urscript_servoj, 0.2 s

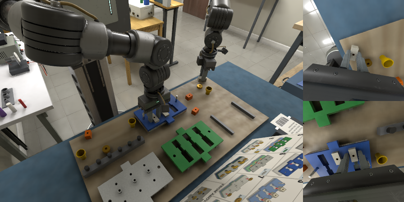R joints 94 0 -113 88 -67 5 7, 502 -22 49, 0 0 -100, -15 -99 0, 28. L joints 96 48 -119 108 -65 -3 18, 473 354 36, 0 -1 -100, 77 -64 0, 19. Torso joints 781. Camera 799 -312 554, -52 48 -71, 68 73 -1
servoj([1.6426, 0.0070, -1.9733, 1.5403, -1.1694, 0.0816, 0.1173]) # right
rq_move(189) # right
servoj([1.6696, 0.8395, -2.0684, 1.8785, -1.1408, -0.0592, 0.3167]) # left
rq_move(210) # left
set_torso([0.781])

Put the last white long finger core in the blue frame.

servoj([1.6612, 0.0114, -1.9605, 1.5548, -1.1817, 0.0937, 0.1263]) # right
servoj([1.6862, 0.8450, -2.0631, 1.8946, -1.1559, -0.0509, 0.3273]) # left
rq_move(254) # left
